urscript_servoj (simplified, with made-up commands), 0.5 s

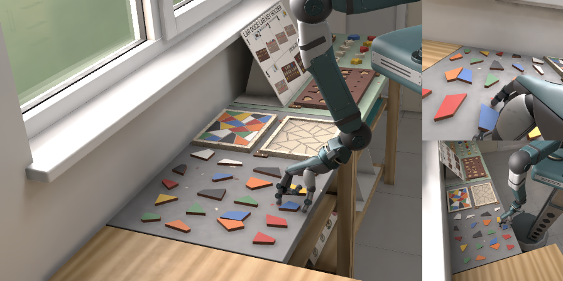R joints -68 87 117 -71 47, 176 384 15, -29 46 -84, 85 53 0, 38, tips 16 10 125, 15 83 125, 6 44 74. Torso joints 816. Base. Camera -1029 974 866, 85 -28 -44, -34 -94 -8
servoj([-1.1885, 1.5103, 2.0382, -1.2386, 0.8239])
rq_move(153)
set_thumb([0.016, 0.010, 0.125])
set_index([0.015, 0.083, 0.125])
set_middle([0.006, 0.044, 0.074])
set_torso([0.816])
set_base([0.000, 0.000, 0.0000])

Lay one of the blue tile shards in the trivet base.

servoj([-1.1874, 1.5076, 2.0412, -1.2380, 0.8238])
rq_move(182)
set_thumb([0.015, 0.017, 0.125])
set_index([0.015, 0.074, 0.126])
set_base([0.000, 0.000, -0.0001])
